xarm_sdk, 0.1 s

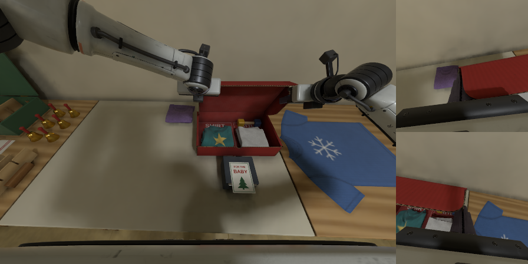R 593 -352 220, 71 -1 -71, 0 -100 2, 2. L 621 -7 226, 71 -2 -70, -5 -100 -2, 2. Base. Head 0 50. Camera 147 0 551, 64 0 -77, 0 -100 0
right.set_servo_cartesian([592.5, -352.1, 220.2, 178.4, -45.1, 1.3])
right.set_gripper_position(16)
left.set_servo_cartesian([621.4, -6.8, 226.3, -178.7, -45.6, -3.7])
left.set_gripper_position(16)
base.move(0.0, 0.0, 0.0)
head.move(-0.1, 49.9)

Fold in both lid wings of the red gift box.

right.set_servo_cartesian([588.4, -349.4, 218.0, 177.7, -46.1, -2.1])
right.set_gripper_position(0)
left.set_servo_cartesian([616.2, -9.3, 223.1, -178.6, -47.1, -0.2])
left.set_gripper_position(2)
base.move(-0.2, 0.0, 0.0)
head.move(-0.1, 49.8)
